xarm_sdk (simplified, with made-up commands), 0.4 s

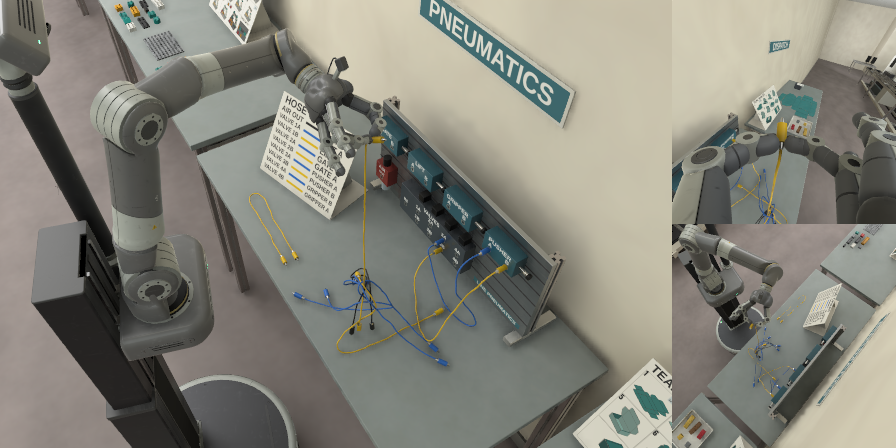R 572 52 688, 52 -79 -33, -80 -58 14, 5, tips 0 -18 159, 30 97 175, 0 11 161, -30 97 175. Base. Camera 299 -835 1515, 14 63 -76, 97 -24 -2
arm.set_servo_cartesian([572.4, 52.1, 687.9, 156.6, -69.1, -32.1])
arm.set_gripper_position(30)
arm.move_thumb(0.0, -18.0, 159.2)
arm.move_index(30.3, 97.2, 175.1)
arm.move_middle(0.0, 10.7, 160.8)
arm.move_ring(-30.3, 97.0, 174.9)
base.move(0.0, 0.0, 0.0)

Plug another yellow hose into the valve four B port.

arm.set_servo_cartesian([569.1, 58.9, 787.3, 148.8, -73.9, -19.1])
arm.set_gripper_position(0)
arm.move_thumb(0.0, 5.0, 142.2)
arm.move_index(30.3, 95.2, 176.1)
arm.move_middle(0.0, -22.3, 134.8)
arm.move_ring(-30.3, 95.9, 175.4)
